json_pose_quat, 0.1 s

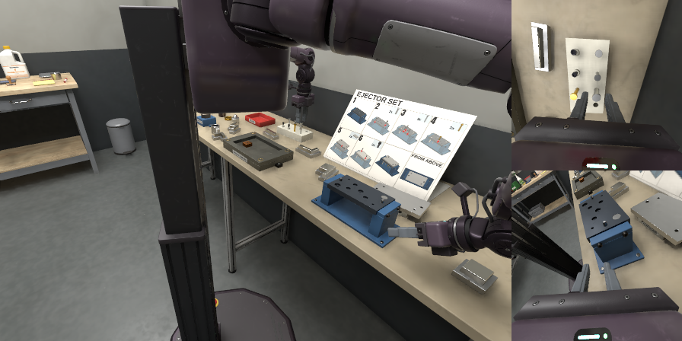R 409 -165 67, -39 72 -57, 92 28 -28, 26. L 408 621 84, 0 -1 -100, 88 48 0, 32. Base. Camera -7 -592 510, 13 86 -49, 99 -15 1
{"right": {"position": [0.409, -0.165, 0.067], "rotation": [0.432, -0.578, -0.673, -0.163], "gripper": 0.026}, "left": {"position": [0.408, 0.621, 0.084], "rotation": [0.002, 0.510, 0.860, -0.002], "gripper": 0.032}, "base": [0.000, 0.000, 0.000]}

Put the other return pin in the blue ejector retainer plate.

{"left": {"position": [0.408, 0.621, 0.074]}}
